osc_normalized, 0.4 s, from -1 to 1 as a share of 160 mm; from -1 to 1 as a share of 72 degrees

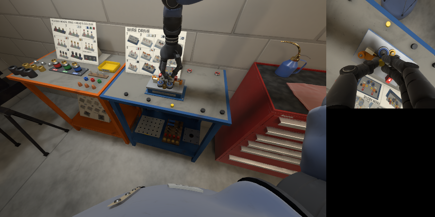R 709 -92 130, -1 -1 -100, -20 98 -1, 5, tips 0 -16 176, 15 12 178, -15 12 178. Base. Camera 133 -10 536, 63 -4 -77, -7 -100 0

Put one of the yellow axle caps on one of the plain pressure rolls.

[0.087, -0.059, -0.056, -0.004, 0.001, 0.042, 1.00, 0.000, 0.000, 0.000, 0.000, 0.000, 0.000, 0.000, 0.000, 0.000, 0.000, 0.000, 0.000]
